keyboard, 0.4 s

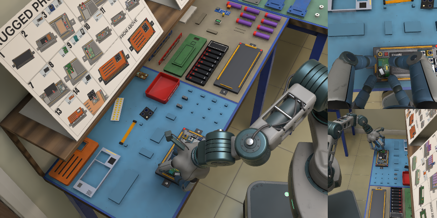R -39 997 506, -42 87 27, 90 36 26, 42, tips 0 -31 157, 30 0 157, 0 30 157, -30 0 157. Base. Camera 1061, -6 81 58, 100 8 0

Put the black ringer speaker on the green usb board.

> d7 r6 q5 x23 thumb 0 11 0 index -11 0 0 middle 0 -12 0 ring 11 0 0
